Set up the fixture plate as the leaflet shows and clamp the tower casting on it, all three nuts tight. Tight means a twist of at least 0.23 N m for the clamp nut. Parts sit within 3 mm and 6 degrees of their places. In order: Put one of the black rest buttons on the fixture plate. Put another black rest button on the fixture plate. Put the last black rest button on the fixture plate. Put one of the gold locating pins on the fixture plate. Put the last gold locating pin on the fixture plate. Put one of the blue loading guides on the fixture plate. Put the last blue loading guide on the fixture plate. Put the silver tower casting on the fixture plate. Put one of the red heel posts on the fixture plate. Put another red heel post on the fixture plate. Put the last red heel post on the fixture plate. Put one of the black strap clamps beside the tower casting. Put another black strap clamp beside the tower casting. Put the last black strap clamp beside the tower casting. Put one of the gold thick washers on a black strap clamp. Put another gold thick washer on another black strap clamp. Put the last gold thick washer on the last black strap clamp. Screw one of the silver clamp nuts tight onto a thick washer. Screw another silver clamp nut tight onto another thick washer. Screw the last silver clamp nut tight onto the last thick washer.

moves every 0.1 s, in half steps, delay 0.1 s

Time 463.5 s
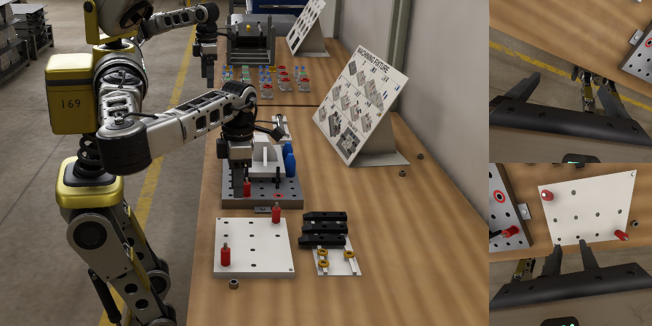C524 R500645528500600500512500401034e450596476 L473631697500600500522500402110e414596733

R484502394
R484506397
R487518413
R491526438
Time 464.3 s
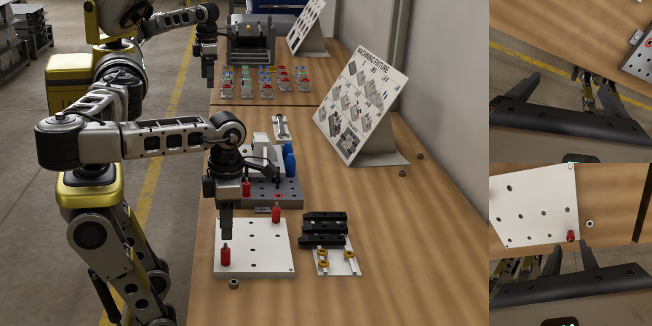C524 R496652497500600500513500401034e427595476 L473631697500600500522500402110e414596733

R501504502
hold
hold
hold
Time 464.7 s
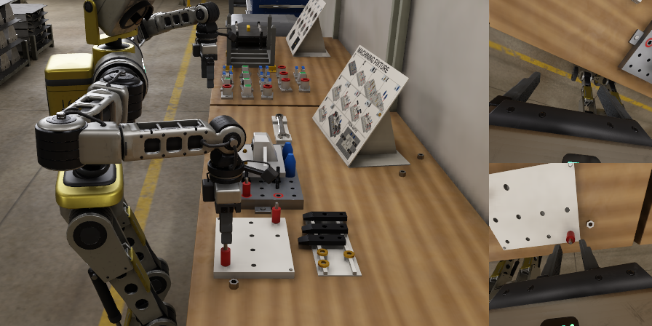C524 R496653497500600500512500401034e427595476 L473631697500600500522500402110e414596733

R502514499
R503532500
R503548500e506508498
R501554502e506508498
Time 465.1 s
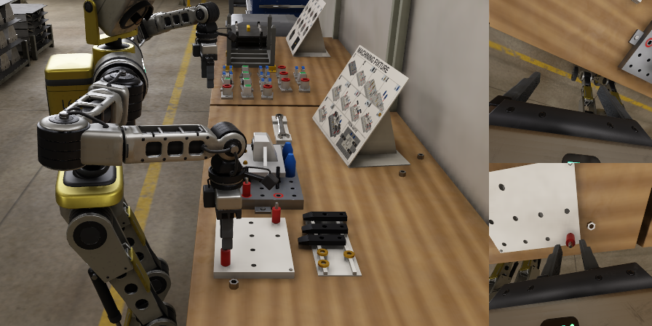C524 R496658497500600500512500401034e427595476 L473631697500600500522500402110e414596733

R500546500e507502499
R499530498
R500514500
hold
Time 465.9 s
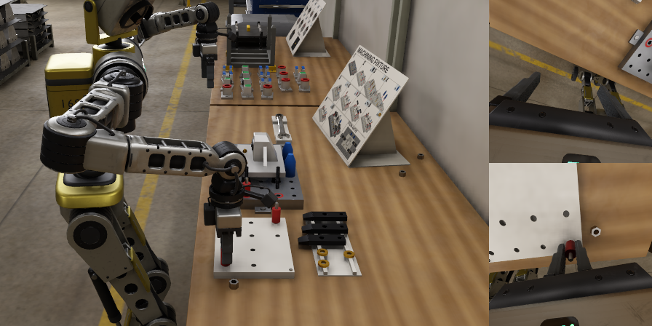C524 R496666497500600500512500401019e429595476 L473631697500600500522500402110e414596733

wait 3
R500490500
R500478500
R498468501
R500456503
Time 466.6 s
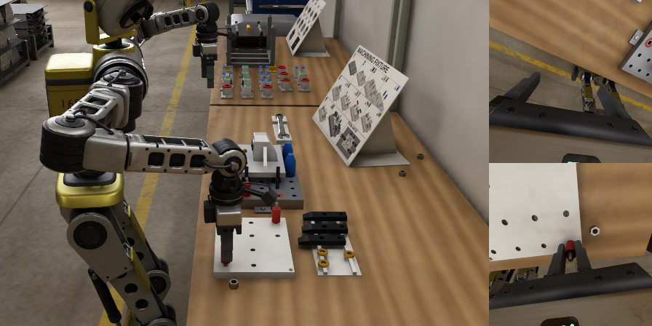C524 R496664497500600500512500401019e429595476 L473631697500600500522500402110e414596733

R501434504
R501412507
R503400516
R504400527e526510497
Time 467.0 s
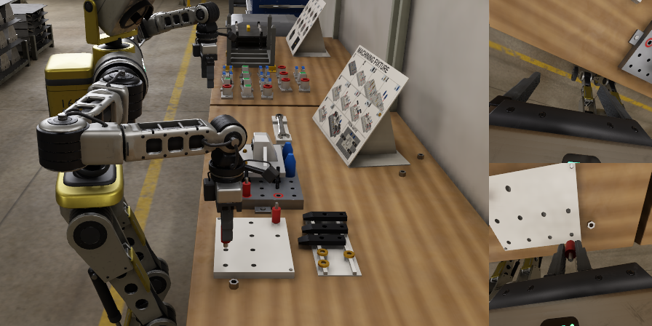C524 R496650498500600500512500401019e427595476 L473631697500600500522500402110e414596733

R506410549
R508424568
R512452588
R513478602
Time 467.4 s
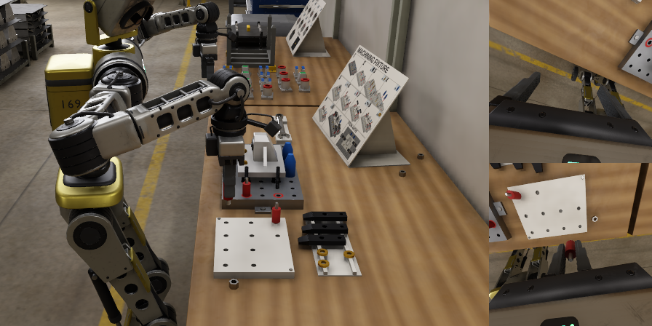C524 R497631507500600500512500401019e436596475 L473631697500600500522500402110e414597733

R512494608
R512498608
R514500610
R514502610
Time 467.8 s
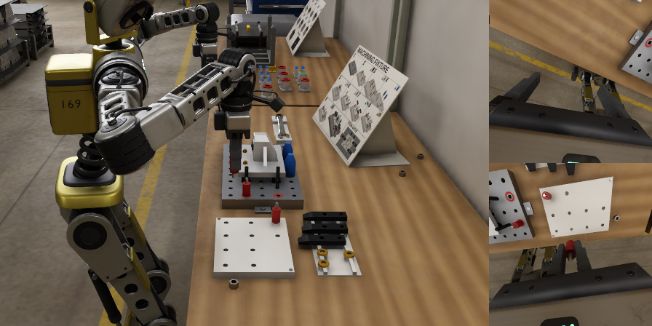C524 R500628530500600499512499401019e456596478 L473631697500600500522500402110e414596733

R512502608e605494551
R512500608e600488561
R512498608
R512500608
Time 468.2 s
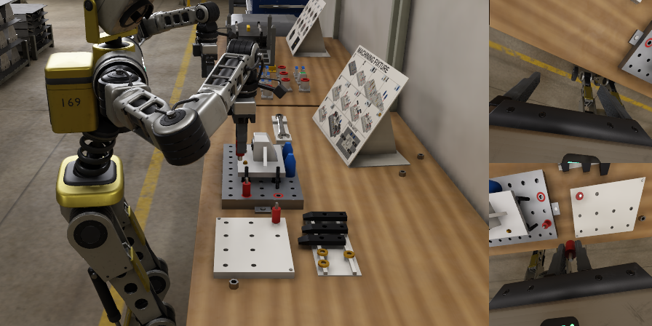C524 R503628553500600500512500401019e479595489 L473631697500600500522500402110e414596733

R514500610e583484587
R512500608e570472590
R514498607e560474590
R514498607
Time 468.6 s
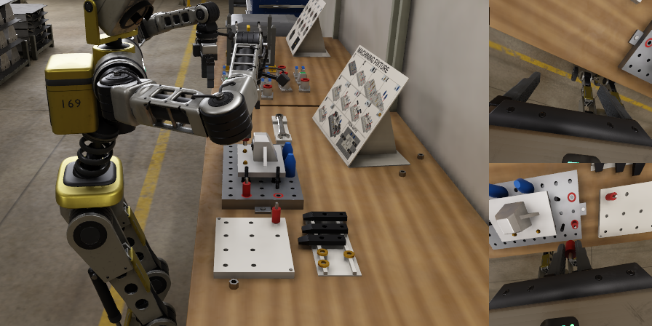C524 R505628576499600499512499401019e497592507 L473631697500600500522500402110e414596733

R512500608
R512500608
R515500608
R515498608
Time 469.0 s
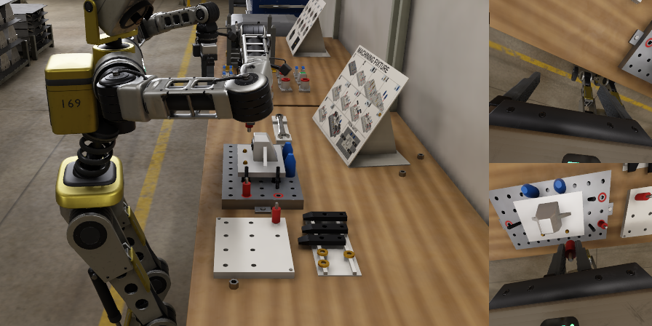C524 R508628599499600499512499401019e507589529 L473631697500600500522500402110e414596733

R514498607
R514500607
R514502607e493486600
R514506607
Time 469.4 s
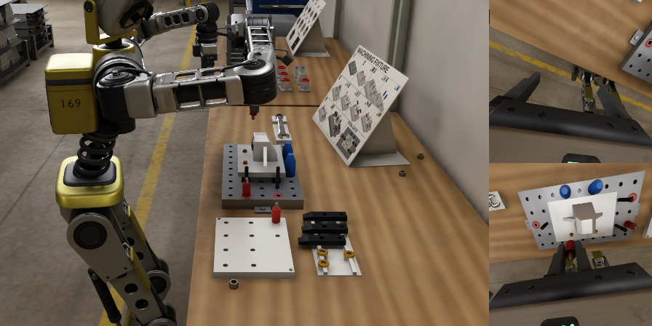C524 R511628623499600499512499401019e510588552 L473631697500600500522500402110e414596733

R514526597
R512550582
R512572560
R509584539
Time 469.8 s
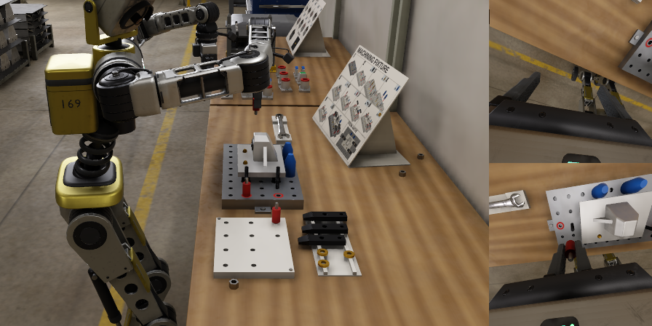C524 R513634643499600499512499401019e507589573 L473631697500600500522500402110e414596733

R506588521
R505584509
R503566503
R501544502
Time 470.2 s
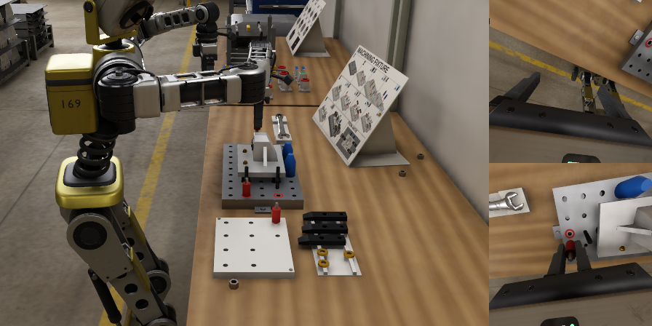C524 R514652649500600500512500401019e505598578 L473631697500600500522500402110e414596733

R500524500
R500512500
hold
hold
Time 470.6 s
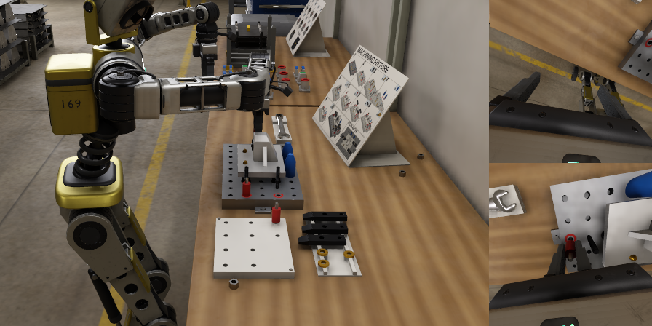C524 R514659650500600500512500401019e505602578 L473631697500600500522500402110e414596733

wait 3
R502504499
R503510500
R503512500
R500510500
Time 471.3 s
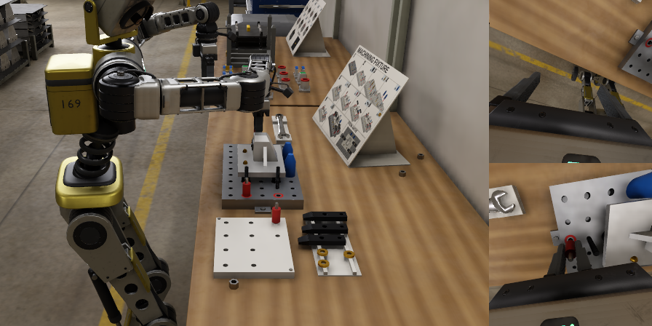C524 R514660650500600500512500401019e505603578 L473631697500600500522500402110e414596733

R500508500
R500510500
R500512500
R500512500
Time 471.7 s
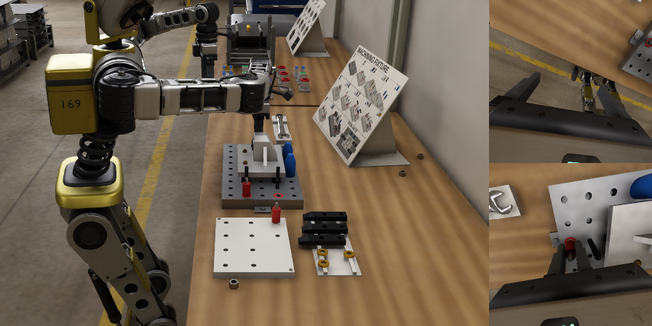C524 R514662650500600500512500401019e505604578 L473631697500600500522500402110e414596733

R500510500
R500508500
hold
hold
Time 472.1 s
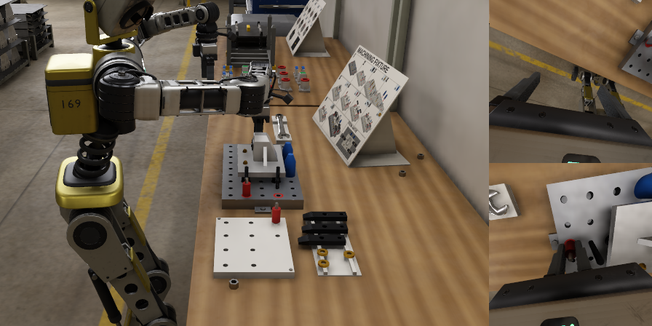C524 R514664650500600500512500401019e505605578 L473631697500600500522500402110e414596733

R500502500500500500514
R500502500500500500509
hold
hold
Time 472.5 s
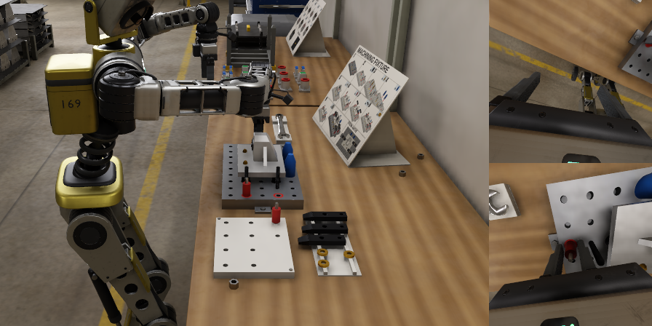C524 R514665650500600500512500401028e505605578 L473631697500600500522500402110e414596733

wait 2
R500484500
R500464500
R500436500
R499416496
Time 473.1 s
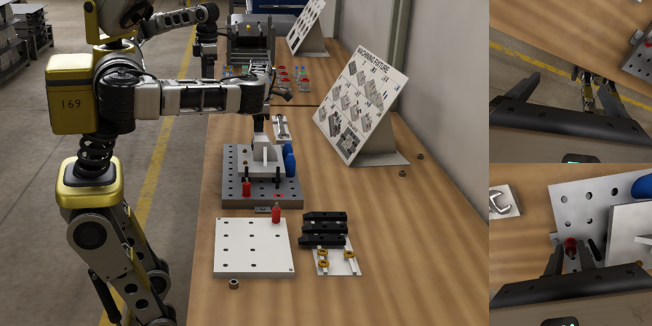C524 R514661650500600500512500401028e505604578 L473631697500600500522500402110e414596733

R501404482
R503406462
R507426435e518460439
R508450411e521472414
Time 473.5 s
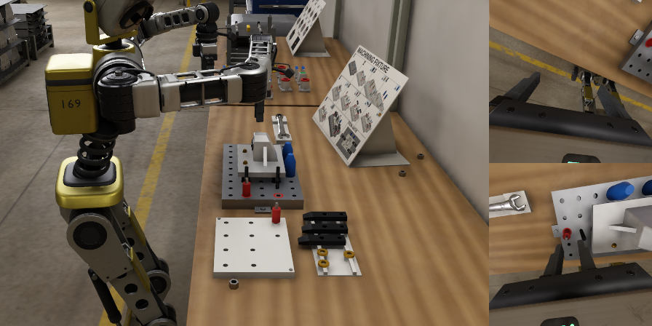C524 R514642646500600500512500401028e507595574 L473631697500600500522500402110e414596733

R508476396e519490403
R508492391500500500506e513502395
R509500390
R509502390498500501500
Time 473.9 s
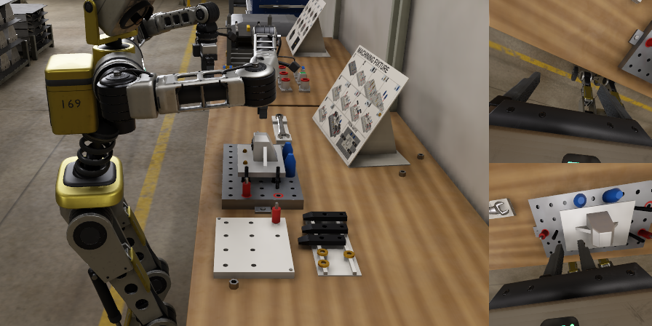C524 R516635625500600501512501401030e510591554 L473631697500600500522500402110e414596733

R508504388
R508504388
R509502390
R509500390e465502402
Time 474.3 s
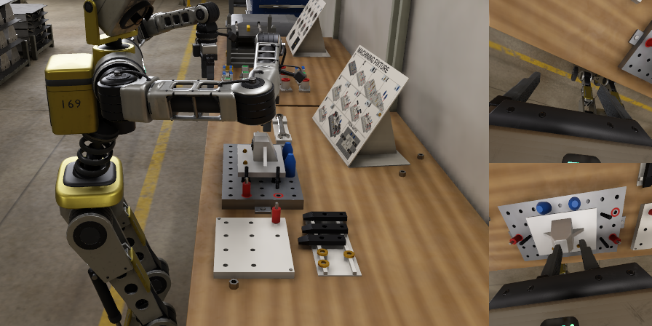C524 R518635601500600500512500401034e508594531 L473631697500600500522500402110e414596733

R509500390e458498406
R509500390
R509502390
R509502390
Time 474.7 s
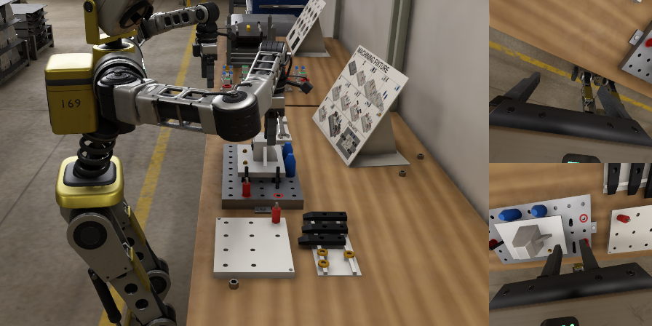C524 R520635578500600500512500401034e499594510 L473631697500600500522500402110e414596733

R509502390
R509508393
R509526403
R508546417
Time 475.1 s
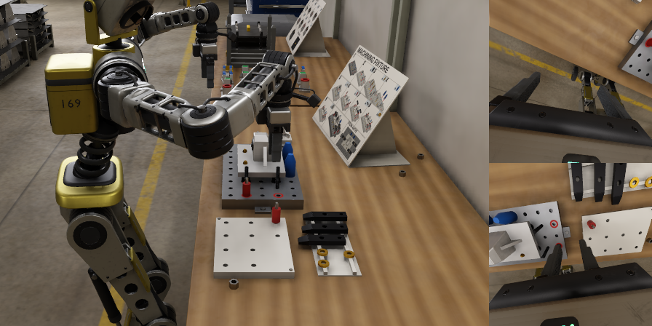C524 R522636554500600500513500401034e485596494 L473631697500600500522500402110e414596733

R505560442
R502566470
R501554489
R500536497
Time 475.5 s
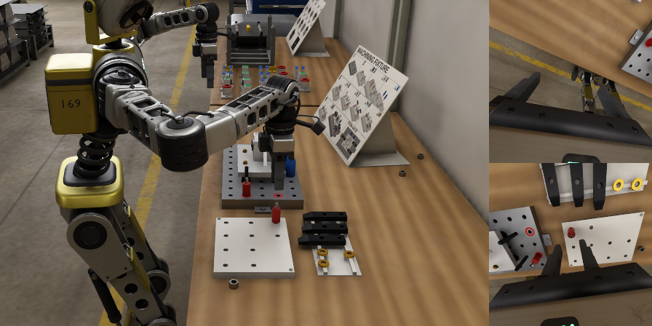C524 R523648541500600500513500401034e476600487 L473631697500600500522500402110e414596733

R500520500
R501512502
hold
hold
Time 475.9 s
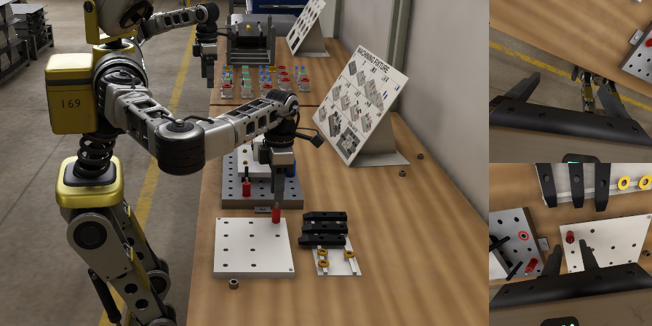C524 R523653541500600500512500401034e476601487 L473631697500600500522500402110e414596733

hold
R500514500
R501532502
R501548502
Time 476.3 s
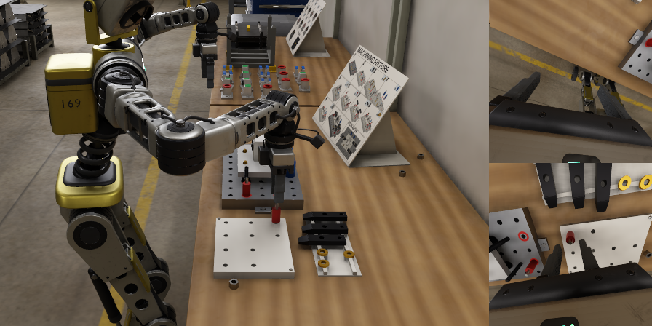C524 R523654541500600500512500401034e476601487 L473631697500600500522500402110e414596733

R501554502
R500544500
R499528498e500500500
R499514498
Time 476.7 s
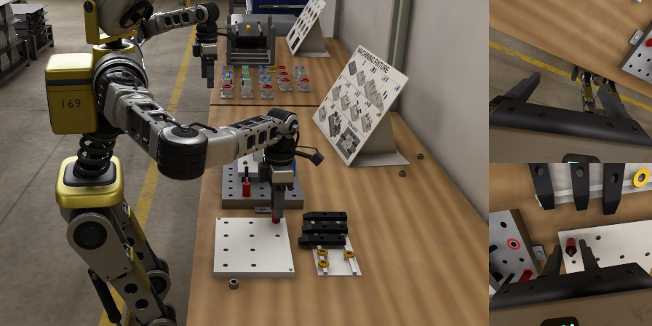C524 R524664541500600500512500401034e476604487 L473631697500600500522500402110e414596733

R500504500
hold
R500500500500500500466
hold
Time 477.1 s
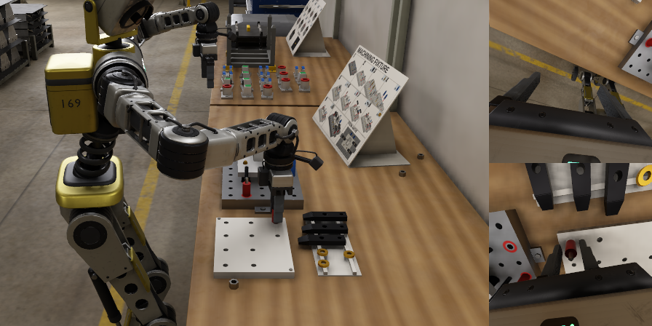C524 R523666541500600500512500401034e476603487 L473631697500600500522500402110e414596733

hold
hold
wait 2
R500490500
R500478500
